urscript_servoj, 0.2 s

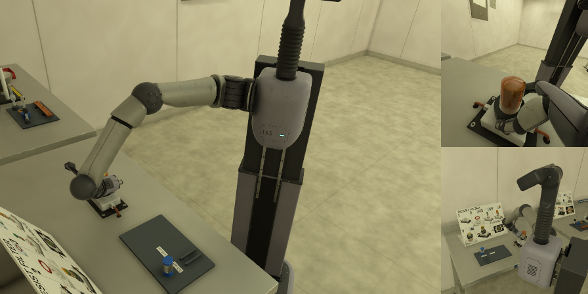R joints 105 45 9 60 130 92 34, 326 -499 59, -35 -53 -77, -84 54 0, 56, tips 14 7 105, 20 75 105, 5 76 105, -8 36 46. Torso joints 833. Base. Camera 1086 56 776, -83 -20 -52, -27 96 7
servoj([1.8259, 0.7825, 0.1505, 1.0474, 2.2680, 1.6112, 0.5969])
rq_move(78)
set_thumb([0.014, 0.007, 0.105])
set_index([0.020, 0.075, 0.105])
set_middle([0.005, 0.076, 0.105])
set_ring([-0.008, 0.036, 0.046])
set_torso([0.833])
set_base([0.000, 0.000, 0.0000])

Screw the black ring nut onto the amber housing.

servoj([1.9710, 0.7562, 0.0568, 1.3329, 2.0662, 1.4519, 0.6294])
rq_move(58)
set_thumb([0.014, 0.003, 0.105])
set_index([0.020, 0.079, 0.105])
set_middle([0.005, 0.080, 0.105])
set_ring([-0.008, 0.035, 0.047])
set_base([0.000, 0.000, 0.0003])
